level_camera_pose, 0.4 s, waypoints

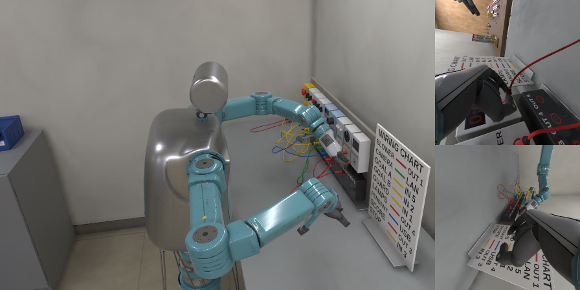R 294 693 901, 67 74 6, -9 0 100, 15, tips 17 26 106, 17 68 108, 6 43 74. L 409 741 1275, 62 78 4, -7 0 100, 2, tips 17 -34 106, 18 -57 108, 7 -45 63. Base. Camera 921, -4 44 90, 100 9 0
R573673475567574506491500600015t500500500i500500500m500500500 L602685569562578504493500600002t500500500i500500500m500500500 B500500500

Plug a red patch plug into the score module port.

Rm500500499 L605685569562578505493500600000t501493497i501507496
